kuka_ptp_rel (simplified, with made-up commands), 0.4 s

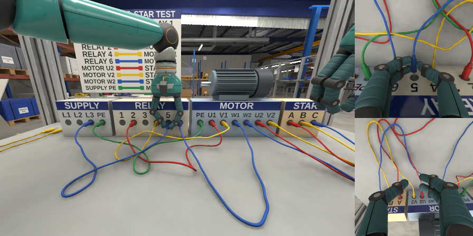R joints 82 92 -53 122 93 -84 -37, 441 -311 148, 23 0 -97, 1 100 0, 22, tips 0 -20 146, 12 19 147, -12 19 147. L joints 101 30 -71 64 86 -89 -39, 583 31 64, 4 -1 -100, 6 100 0, 6, tips 0 12 145, 12 -12 146, -12 -11 146. Torso joints 451. Base. Head 0 15. Camera 199 0 183, 97 0 -26, 0 -100 0

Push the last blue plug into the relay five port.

R: GRIP(22.3)
L: PTP_REL {A1 0.27, A2 -0.86, A3 0.04, A4 -2.37, A5 -0.05, A6 0.02, A7 -1.47}
L: GRIP(0.0)
L: SET_thumb({thumb_x 0.0, thumb_y 4.5, thumb_z 1.9})
L: SET_index({index_x 0.0, index_y -3.0, index_z 1.1})
L: SET_middle({middle_x 0.0, middle_y -4.0, middle_z 1.0})
